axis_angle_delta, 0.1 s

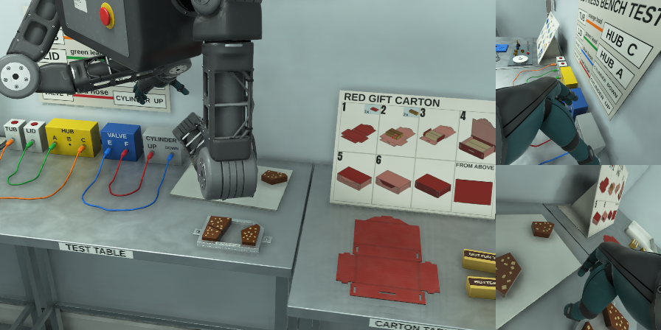R 229 -43 58, 1 -3 -100, 85 -53 2, 36, tips 15 12 124, 15 82 125, 6 43 73, -10 40 65. L 213 240 253, 56 27 -78, 57 -81 13, 96, tips 15 12 123, 21 -106 124, 4 -106 125, -13 -107 122. Base. Camera -627 -1074 920, 57 65 -50, 76 -66 0

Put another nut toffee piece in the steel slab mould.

right position: 5.3 1.5 0.0; rotation: -0.39 0.20 0.90 17.2; gripper: 3.6; thumb: 0.0 0.0 0.0; index: 0.0 0.0 0.0; middle: 0.0 0.0 0.1; ring: 0.0 0.0 0.1
left position: 0.0 0.0 0.0
base: 0.0 0.0 0.0
